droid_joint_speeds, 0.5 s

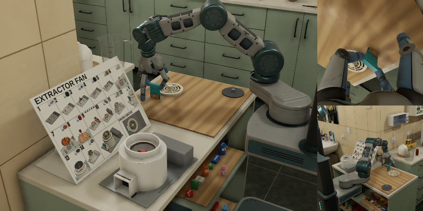R joints 38 -63 44 71 37 67 -8, 634 -10 78, 0 -26 -97, 100 -1 0, 45, tips 0 -32 157, 97 0 156, 0 32 157, -101 0 154. Torso joints 520. Base. Camera -175 1287 797, 46 -75 -47, -86 -51 -1

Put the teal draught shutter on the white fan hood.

[-0.06, 0.06, -0.06, 0.00, 0.08, 0.04, -0.09, 0.81, 0.000, 0.000, 0.000, 0.000, 0.000, 0.000, 0.000, 0.000, 0.000, 0.007, 0.000, 0.003, 0.000, 0.000, 0.000, 0.000]
